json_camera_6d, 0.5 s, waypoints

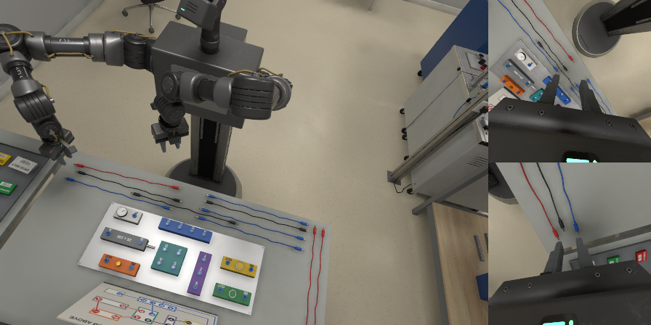R -679 -15 1111, -19 54 82, -31 76 -57, 25. L -259 -56 1028, -20 52 83, 87 -29 39, 39. Base. Camera 1986, 16 -54 -83
{"right": {"position": [-0.679, -0.015, 1.111], "rotation": [0.932, 0.362, -0.020, -0.308, 0.761, -0.572], "gripper": 0.025}, "left": {"position": [-0.259, -0.056, 1.028], "rotation": [-0.443, -0.806, 0.393, 0.874, -0.291, 0.389], "gripper": 0.039}, "base": [0.000, 0.000, 0.000]}

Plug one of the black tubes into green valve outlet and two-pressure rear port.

{"right": {"position": [-0.692, 0.004, 1.171], "rotation": [0.777, 0.505, 0.375, -0.245, 0.793, -0.558], "gripper": 0.022}, "left": {"position": [-0.245, 0.089, 1.070], "rotation": [-0.641, -0.768, -0.011, 0.580, -0.494, 0.647], "gripper": 0.039}, "base": [0.000, 0.000, 0.000]}
